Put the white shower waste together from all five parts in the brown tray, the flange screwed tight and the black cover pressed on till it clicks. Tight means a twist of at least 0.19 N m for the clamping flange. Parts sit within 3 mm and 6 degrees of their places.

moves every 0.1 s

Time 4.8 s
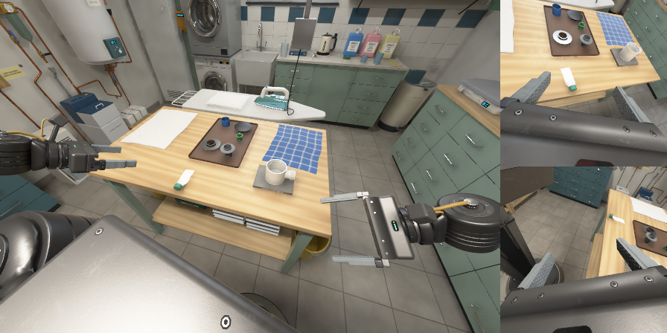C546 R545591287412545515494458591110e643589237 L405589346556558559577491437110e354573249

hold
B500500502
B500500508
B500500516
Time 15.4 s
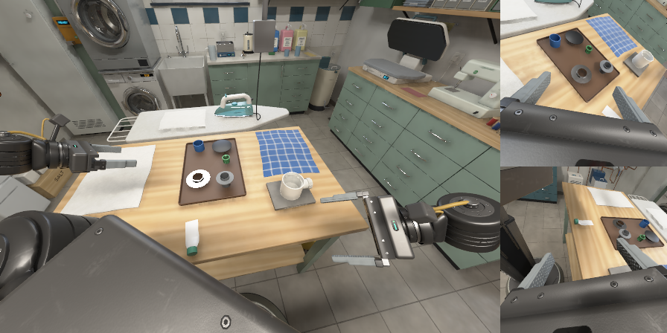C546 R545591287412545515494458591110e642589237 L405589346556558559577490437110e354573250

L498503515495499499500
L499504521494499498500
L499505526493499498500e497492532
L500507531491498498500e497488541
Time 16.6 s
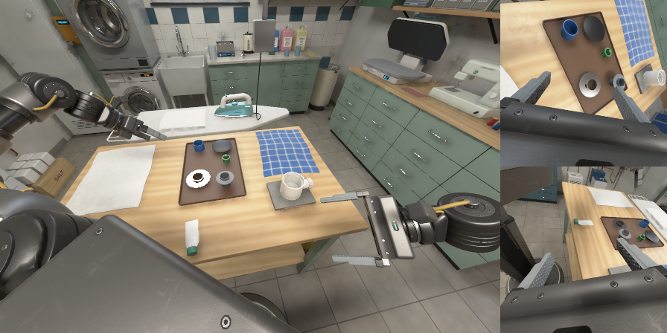C546 R545591287412546515494458591110e643589237 L410601387550580535584467457110e361553303

L515518542487492509500
L515516540488492510500e541479556
L515515537489491511500e546478553
L515510535492491512500
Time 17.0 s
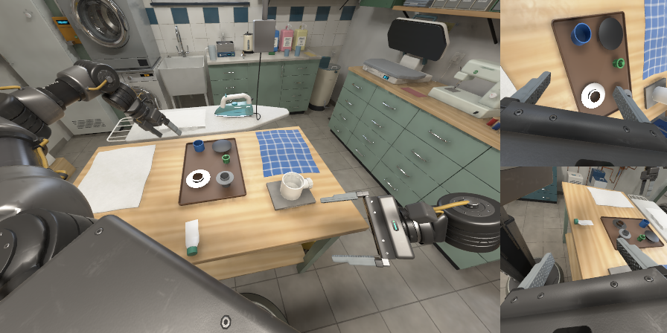C546 R545591287412546515494458591110e643589237 L416608403536590524592471472110e377545326

L516508532493491513500
L516505530495492512500
L516502527496492511500
L515500523498493511500
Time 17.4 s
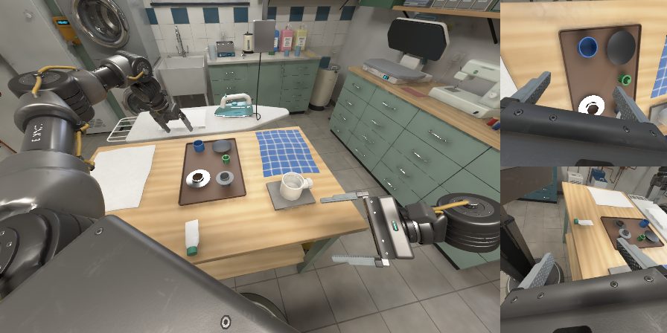C546 R545591287412546515494458591110e642589237 L421611413521596520597483483110e396540341

L514498520499494510500
L513497517500495509500
L512496514500495507500e532492512
L510496510501496506500
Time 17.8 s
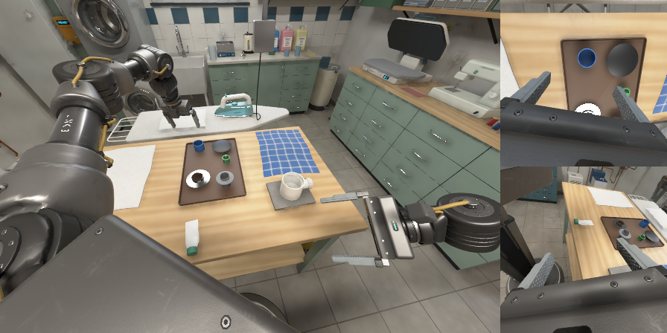C546 R545591287412546515494458591110e642589237 L427610421507598520599495491110e412538349

L507496508501497504500
L504497505
L501499502500499501500
hold
